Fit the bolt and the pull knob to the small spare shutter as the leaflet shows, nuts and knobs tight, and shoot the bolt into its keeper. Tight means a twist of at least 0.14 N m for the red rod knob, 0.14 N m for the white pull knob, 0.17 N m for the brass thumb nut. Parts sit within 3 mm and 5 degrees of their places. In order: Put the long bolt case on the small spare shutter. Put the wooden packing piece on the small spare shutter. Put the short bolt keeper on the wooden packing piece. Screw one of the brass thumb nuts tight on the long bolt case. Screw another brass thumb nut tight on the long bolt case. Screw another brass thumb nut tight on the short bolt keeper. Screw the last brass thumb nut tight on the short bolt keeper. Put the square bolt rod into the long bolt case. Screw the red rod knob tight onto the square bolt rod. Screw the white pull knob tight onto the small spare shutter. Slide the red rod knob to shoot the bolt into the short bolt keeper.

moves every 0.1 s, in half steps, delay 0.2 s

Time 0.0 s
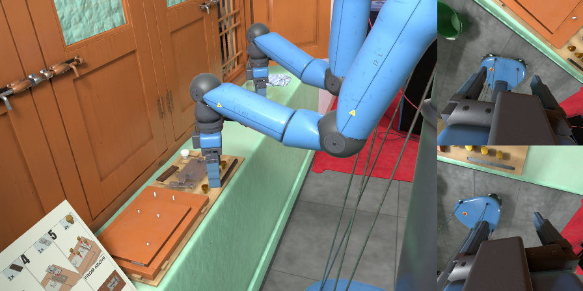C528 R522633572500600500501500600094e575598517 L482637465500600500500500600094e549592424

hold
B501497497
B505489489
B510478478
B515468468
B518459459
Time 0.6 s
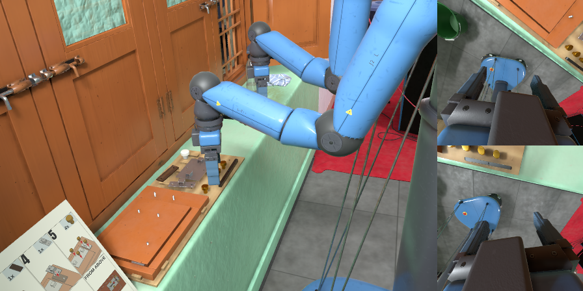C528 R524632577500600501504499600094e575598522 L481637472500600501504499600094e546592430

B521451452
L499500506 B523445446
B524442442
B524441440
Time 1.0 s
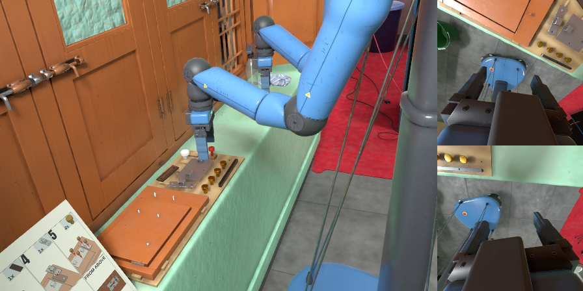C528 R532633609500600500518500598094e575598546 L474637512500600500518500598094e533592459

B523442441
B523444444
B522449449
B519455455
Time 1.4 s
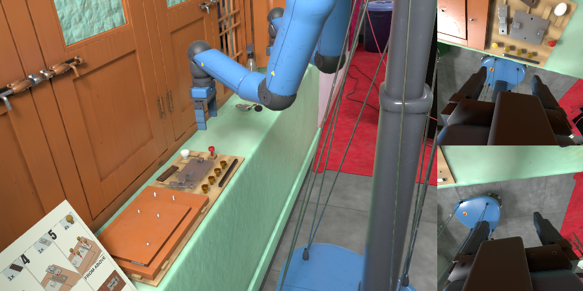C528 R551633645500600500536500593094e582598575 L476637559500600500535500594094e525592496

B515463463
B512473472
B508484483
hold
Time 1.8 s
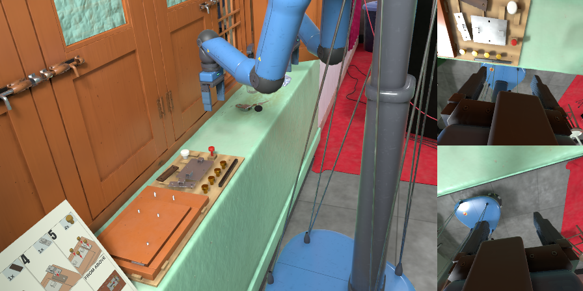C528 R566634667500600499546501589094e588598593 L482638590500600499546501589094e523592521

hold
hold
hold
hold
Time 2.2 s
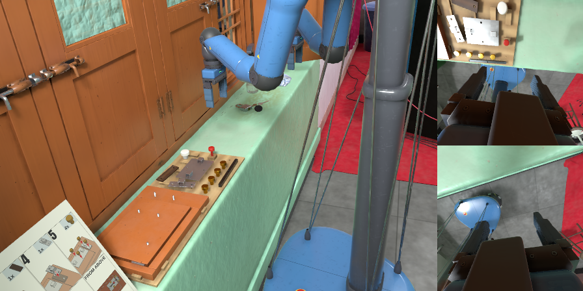C528 R567633667500600500547500588094e589598594 L483637591500600500547500588094e523592524

hold
hold
hold
hold
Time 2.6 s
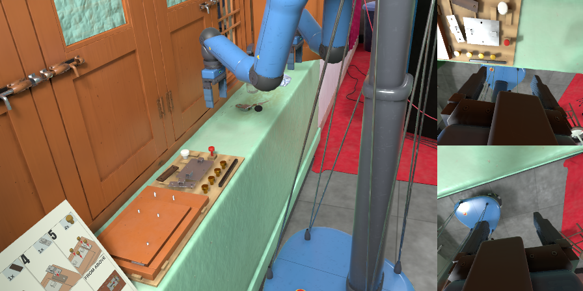C528 R568634668500600500547500588094e589598594 L483637592500600500547500588094e523592524

hold
hold
R501508503e500508500 L501508503e500508500
R501522503e500522500 L501520503e500522500
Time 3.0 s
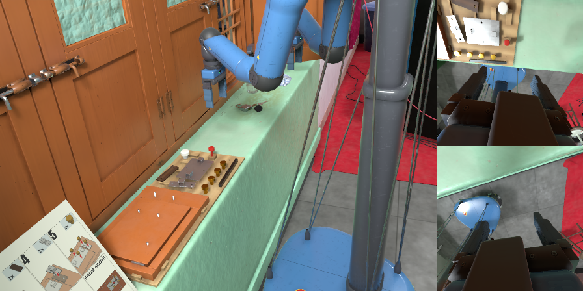C528 R567633667500600500547500588094e589598594 L483637591500600500547500588094e523592524

R500534500e500534500 L500532500e500534500
R499542497e501540498 L498544499e501540498
R499552497e502542496 L499554497e501542498
R500548500e501542498 L501548498e501542498
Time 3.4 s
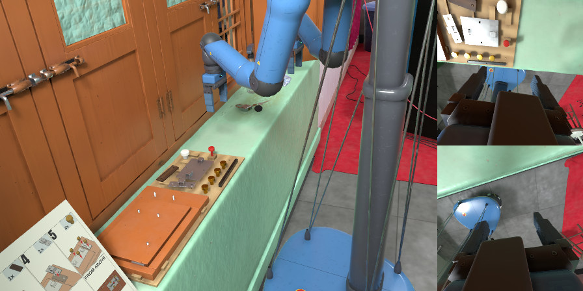C528 R568640667500600500547500588094e589605594 L483644592500600500547500588094e523599524

R500540500e500540500 L500538500e500540500
R502538501e500540500 L502536501e500540500
R500538500e500540500 L502538501e500540500
R500538500e500540500 L500540500e500540500
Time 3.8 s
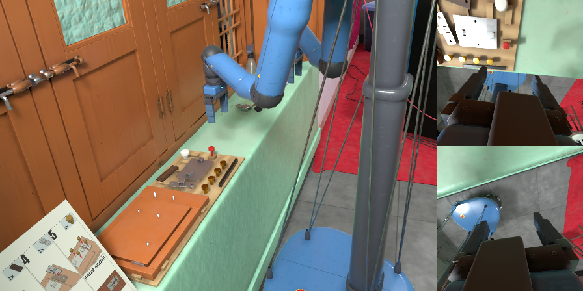C528 R568651667500600500547500588094e589614593 L483654591500600500547500588094e523608523

R500540500e500540500 L498542499e500540500
R500538500e500540500 L500538500e500540500
R500540500e500540500 L500538500e500540500
R500538500e500540500 L500538500e500540500
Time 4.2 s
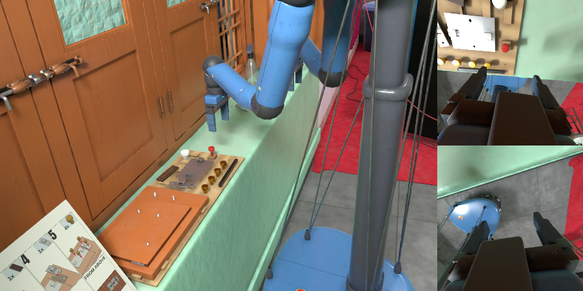C528 R567659667500600500547500588094e589623594 L483663591500600500547500588094e523617523

R501538498e500540500 L500538500e500540500
R501530498e499540502 L500530500e500540500
R500518500e498532504 L500518500e499530502
hold
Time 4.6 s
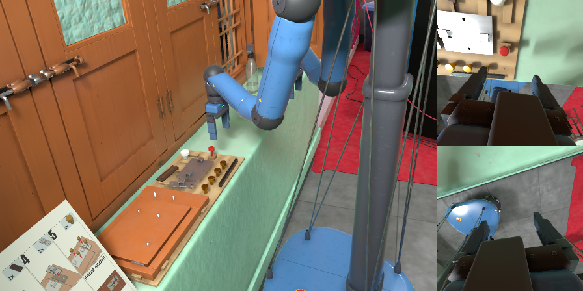C528 R568668667500600500547500588094e589632594 L483672592500600500547500588094e523626524

hold
hold
hold
hold
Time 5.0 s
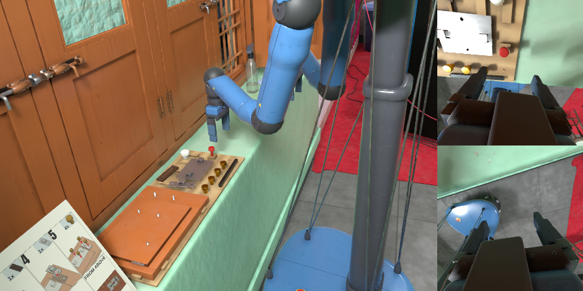C528 R567668667500600500547500588094e589633594 L483672592500600500547500588094e523627524

R486500516502500501500 L486504483500512500500
R471500537 L470508465500528500460
R457500558 L453512447500550500460
R452502569498500499500 L443514436500570500460
R458500560 L441516435500582500500
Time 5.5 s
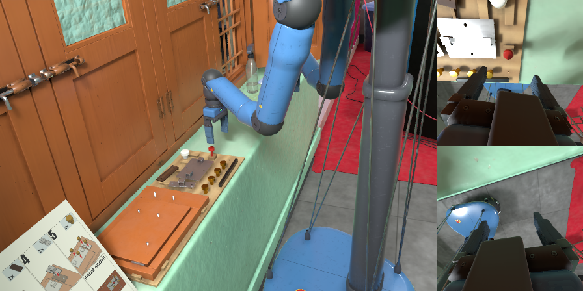C528 R563668673500600501547499588094e586633602 L478673586500600500560500580094e522628520

R471498542 L443518436499586502500
R485498520 L448518435499588502460
L448518435499588502463
L447526437499584502500
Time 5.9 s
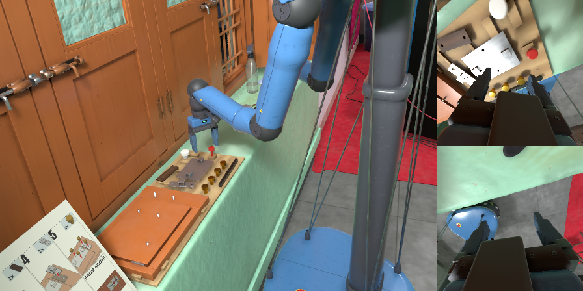C528 R555668684500600500547500588094e582630612 L465677572500600500595500530061e520629514

L449536443497576501500
L464538458498556499500
L480532476500532500500
L491518490499514502500
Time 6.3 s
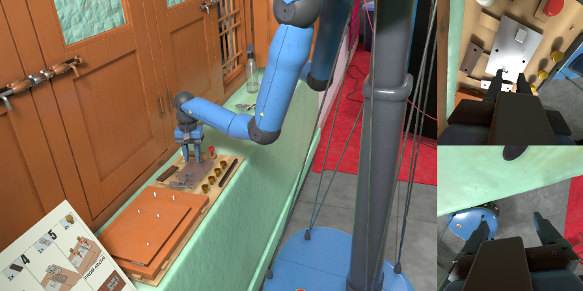C528 R555668684500600500547500588094e582630612 L454684559500600500596500471031e518629511

L499504497499504502500
hold
hold
L499512497
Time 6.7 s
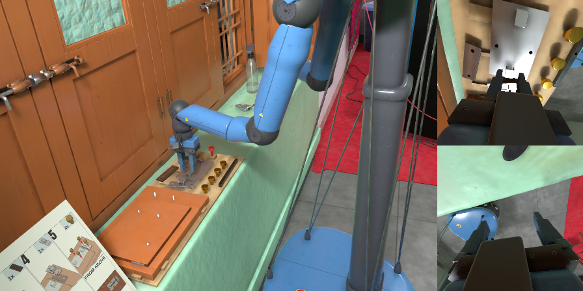C528 R555668684500600500547500588094e582630612 L452687557500600500592500462031e518629511

L497522497
L498524495500502500500
L497520497
L499516497
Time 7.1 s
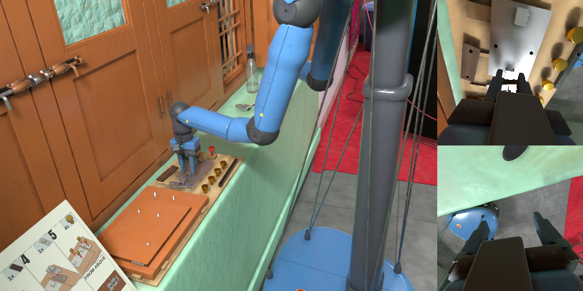C528 R555668684500600500547500588094e582630612 L452690556500600500592500462031e517629511

L500508500
L500504500
hold
hold
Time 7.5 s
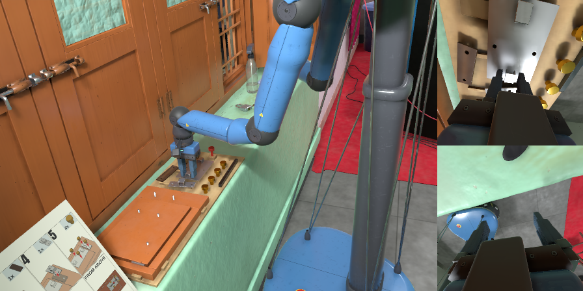C528 R555668684500600500547500588094e582630612 L452693556500600500592500461031e517629511

L500500500500500500468
hold
hold
hold
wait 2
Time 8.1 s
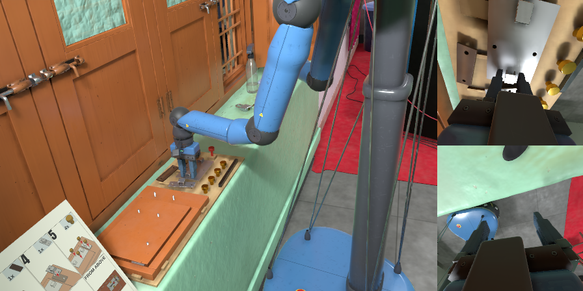C528 R555668684500600500547500588094e582630612 L452693556500600500592500461020e517629511

hold
hold
L502478501
L500456496
L488450477
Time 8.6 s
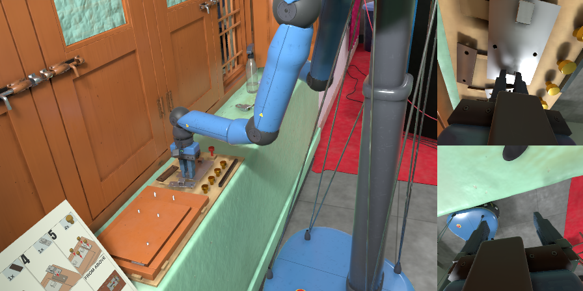C528 R555668684500600500547500588094e582630612 L452692556500600499592500461019e517629511

L476456450
L461468420
L451480398
L448486390
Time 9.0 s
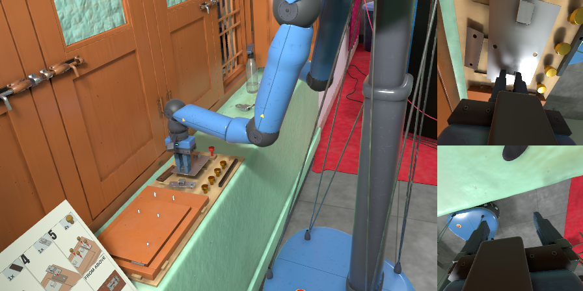C528 R555668684500600500547500588094e582630612 L447683546500600499592500461019e517630508

L449490392
L451492393
L453494394
L452494390502500501500
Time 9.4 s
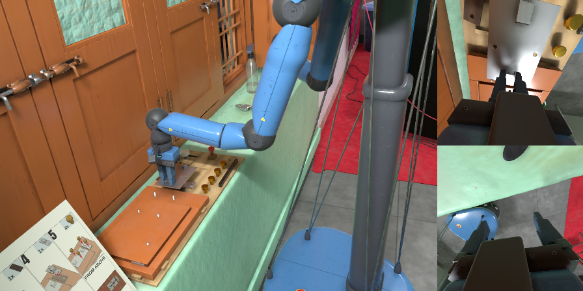C528 R555668684500600500547500588094e582630612 L436681522500600499592499461019e513629502

L451496387
L450500391
L451502398
L462504422
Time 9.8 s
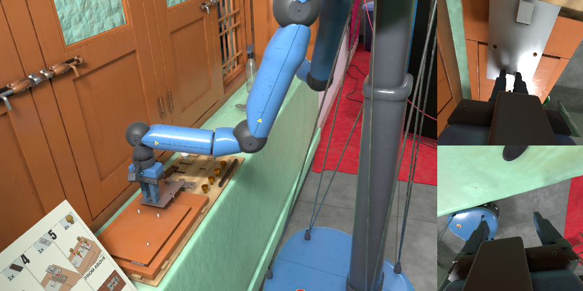C528 R555668684500600500547500588094e582630612 L425681497500600500592500461019e505627496

L474506449
L487502475
hold
hold
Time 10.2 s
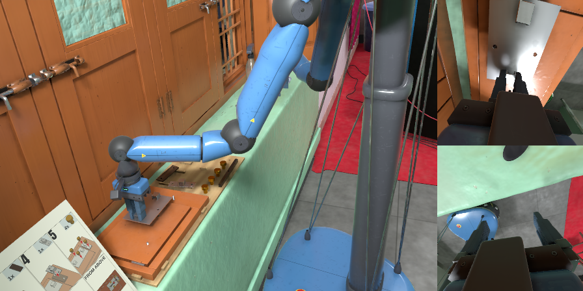C528 R555668684500600500547500588094e582630612 L419683485500600500592500461019e499624492

hold
hold
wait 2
L501496503
hold
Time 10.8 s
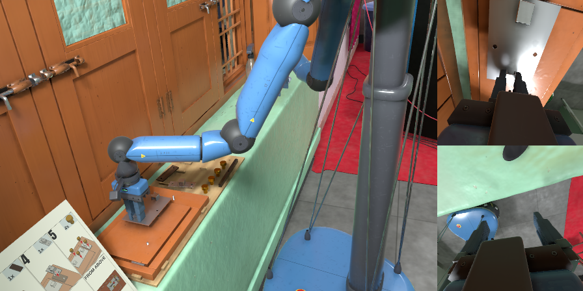C528 R555668684500600500547500588094e582630612 L419683485500600500592500461019e499624492

hold
hold
L501502498503500499500
L501508498
L501512498
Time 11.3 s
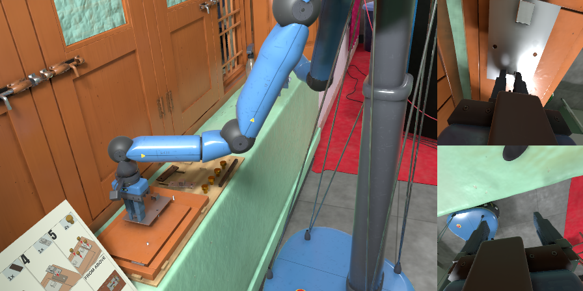C528 R555668684500600500547500588094e582630612 L419683485500600500592500461019e499624492

L502514501
L502516501
L502518501
L502510501
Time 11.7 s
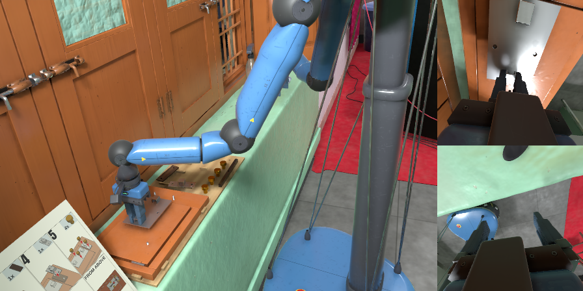C528 R555668684500600500547500588094e582630612 L419686485500600500592500461019e499624492

hold
R500500500
hold
L502504501500500500515
L502504501500500500508
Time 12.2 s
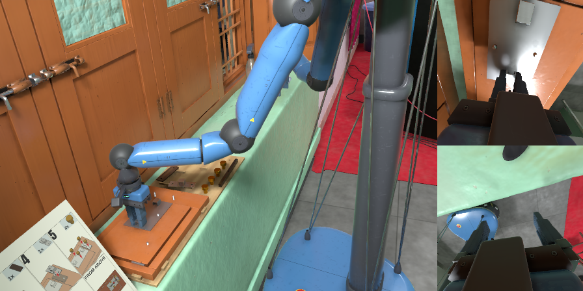C528 R555668684500600500547500588094e582630612 L419688485500600500592500461019e499624492

hold
hold
hold
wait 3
L500486500
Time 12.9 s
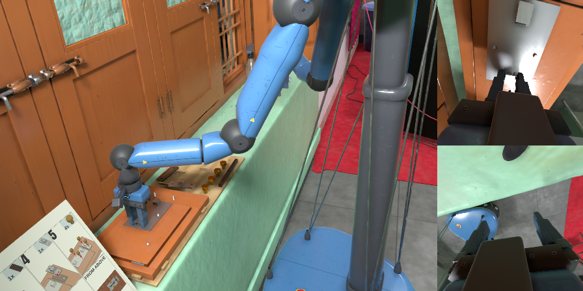C528 R555668684500600500547500588094e582630612 L419688485500600500592500461027e499624492

L500472504500500500519
L505470524500502500500
L510478546
L515486574503504499500
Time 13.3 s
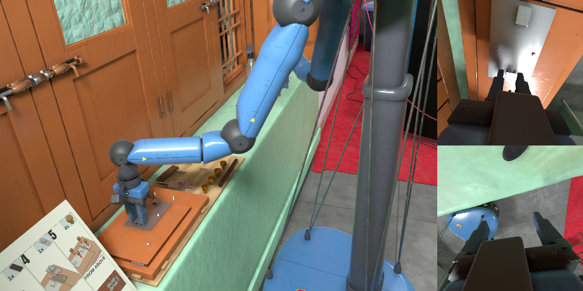C528 R555668684500600500547500588094e582630612 L420684487500600500592500460035e499624493

L516492599503508497500
L518494608503510497500
L518494608503510497500
L518498608505510498500
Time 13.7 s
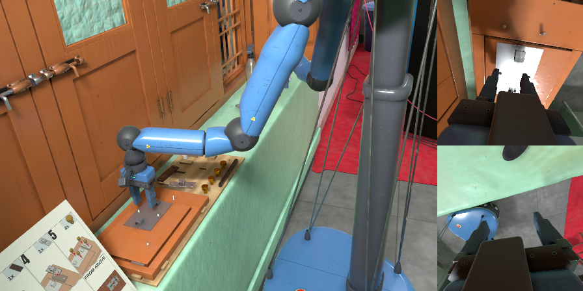C528 R555668684500600500547500588094e582630612 L423681507502600502590499456046e502625499

L518500608505510498500
L518502608505510498500
L515504609505510498500
L514508611505510498500
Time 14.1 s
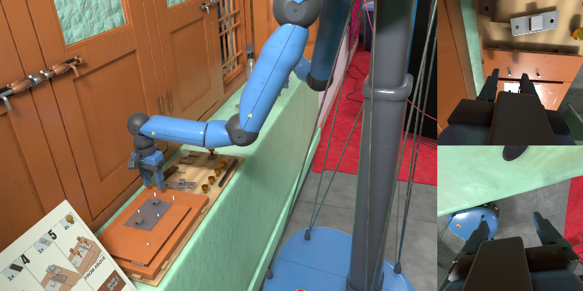C528 R555668684500600500547500588094e582630612 L427681531503600505586499449046e502625506

L516510612505510498500
L514514607505508498500
L514520598503506497500
L510524572503504499500
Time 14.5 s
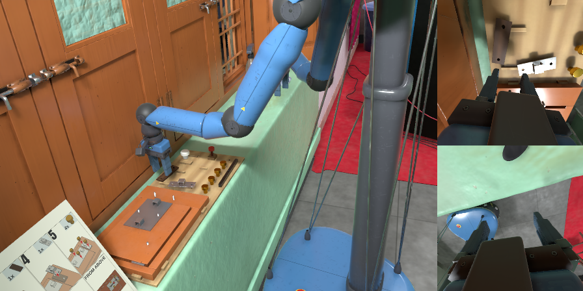C528 R555668684500600500547500588094e582630612 L431684555506600507582500443046e499621516

L505522544
L503512519502502501500
hold
hold
